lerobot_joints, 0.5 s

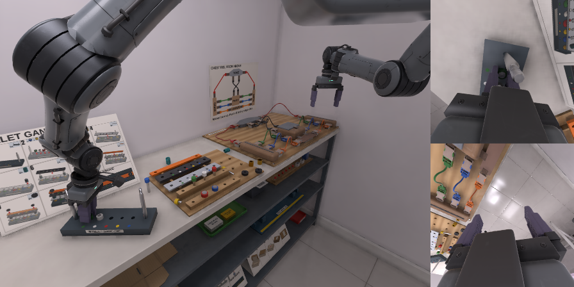R joints 30 -3 -4 74 -3 -104 9, 590 -188 256, 0 0 -100, 0 -100 0, 94. L joints -43 35 32 72 -41 -33 115, 62 676 39, -1 21 -98, 100 8 0, 20. Torso joints 786. Base. Camera -407 239 490, 91 8 -40, 8 -100 -2
{"right_j1.pos": 29.5, "right_j2.pos": -3.3, "right_j3.pos": -4.1, "right_j4.pos": 74.0, "right_j5.pos": -3.5, "right_j6.pos": -103.7, "right_j7.pos": 8.6, "right_grip.pos": 100, "left_j1.pos": -42.7, "left_j2.pos": 34.7, "left_j3.pos": 32.1, "left_j4.pos": 71.9, "left_j5.pos": -41.3, "left_j6.pos": -33.4, "left_j7.pos": 115.1, "left_grip.pos": 22, "t1.pos": 785.7, "forward.pos": 0.0, "left.pos": 0.0, "turn_left.pos": 0.0}

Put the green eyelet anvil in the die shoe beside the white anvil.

{"right_j1.pos": 29.5, "right_j2.pos": -3.3, "right_j3.pos": -4.1, "right_j4.pos": 74.0, "right_j5.pos": -3.5, "right_j6.pos": -103.7, "right_j7.pos": 8.6, "right_grip.pos": 100, "left_j1.pos": -42.7, "left_j2.pos": 34.7, "left_j3.pos": 32.1, "left_j4.pos": 71.6, "left_j5.pos": -41.3, "left_j6.pos": -33.3, "left_j7.pos": 115.0, "left_grip.pos": 34, "t1.pos": 785.6, "forward.pos": -0.1, "left.pos": 0.1, "turn_left.pos": 0.0}
